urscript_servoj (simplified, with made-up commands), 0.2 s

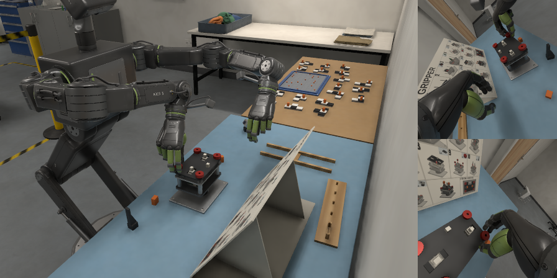R joints 102 18 -105 102 82 -110 151, 453 -110 134, 0 0 -100, 34 -94 0, 30, tips 16 24 125, 24 70 125, 7 70 125, -10 42 59, -22 40 53. L joints 92 25 -89 50 123 -74 -63, 609 122 161, 1 0 -100, -10 99 0, 29, tips 15 -25 124, 23 -69 125, 7 -70 126, -10 -40 66, -22 -39 60. Torso joints 376. Base. Camera 930 -748 673, -43 75 -50, 87 49 -2
right: servoj([1.7787, 0.3089, -1.8258, 1.7880, 1.4234, -1.9215, 2.6425])
right: rq_move(174)
right: set_thumb([0.016, 0.024, 0.125])
right: set_index([0.024, 0.070, 0.125])
right: set_middle([0.007, 0.070, 0.125])
right: set_ring([-0.010, 0.042, 0.059])
right: set_little([-0.022, 0.040, 0.053])
left: servoj([1.6095, 0.4350, -1.5585, 0.8790, 2.1437, -1.2838, -1.0997])
left: rq_move(177)
left: set_thumb([0.015, -0.025, 0.124])
left: set_index([0.023, -0.069, 0.125])
left: set_middle([0.007, -0.070, 0.126])
left: set_ring([-0.010, -0.040, 0.066])
left: set_little([-0.022, -0.039, 0.060])
set_torso([0.376])
set_base([0.000, 0.000, 0.0000])

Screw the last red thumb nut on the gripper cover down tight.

right: servoj([1.7865, 0.3068, -1.8355, 1.7871, 1.4295, -1.9132, 2.6425])
right: rq_move(176)
right: set_thumb([0.015, 0.025, 0.125])
right: set_index([0.023, 0.069, 0.125])
right: set_middle([0.007, 0.069, 0.125])
right: set_ring([-0.010, 0.041, 0.065])
right: set_little([-0.021, 0.039, 0.056])
left: rq_move(178)
left: set_ring([-0.010, -0.040, 0.065])
left: set_little([-0.021, -0.039, 0.059])
set_base([0.000, 0.000, -0.0002])
